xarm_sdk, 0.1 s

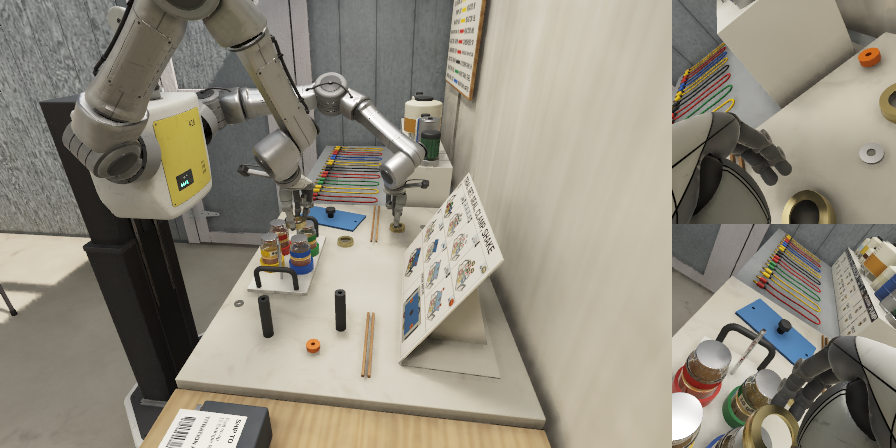R 425 -52 168, 1 0 -100, 17 98 0, 43, tips 13 19 134, 26 79 135, 6 79 135, -11 46 60. L 695 232 44, 0 0 -100, 0 -100 0, 69, tips 12 -8 134, 26 -93 135, 7 -94 135, -11 -43 71. Base. Camera 650 -870 583, -13 88 -46, 99 13 -2
right.set_servo_cartesian([425.3, -51.7, 167.6, -179.9, 0.3, 170.0])
right.set_gripper_position(355)
right.move_thumb(13.5, 19.4, 134.1)
right.move_index(26.4, 79.4, 135.4)
right.move_middle(6.1, 78.6, 135.1)
right.move_ring(-10.8, 46.5, 60.1)
left.set_servo_cartesian([694.9, 232.0, 43.8, 179.9, -0.1, -0.1])
left.set_gripper_position(567)
left.move_thumb(11.7, -8.3, 133.7)
left.move_index(25.7, -93.4, 135.2)
left.move_middle(6.8, -93.8, 135.3)
left.move_ring(-10.7, -43.1, 71.3)
base.move(0.0, 0.0, 0.0)

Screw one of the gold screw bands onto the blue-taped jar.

right.set_servo_cartesian([427.0, -47.7, 140.8, -180.0, -0.5, 177.3])
right.set_gripper_position(234)
right.move_thumb(17.5, 63.4, 118.1)
right.move_index(23.2, 55.2, 128.9)
right.move_middle(5.7, 57.0, 127.2)
right.move_ring(-10.8, 45.9, 60.3)
left.set_servo_cartesian([695.7, 232.3, 43.0, 180.0, 0.0, -0.1])
left.set_gripper_position(568)
left.move_thumb(11.9, -7.4, 134.4)
left.move_index(25.3, -93.8, 135.8)
left.move_middle(6.8, -93.8, 135.4)
left.move_ring(-10.8, -43.5, 70.7)
base.move(-0.1, 0.1, 0.0)
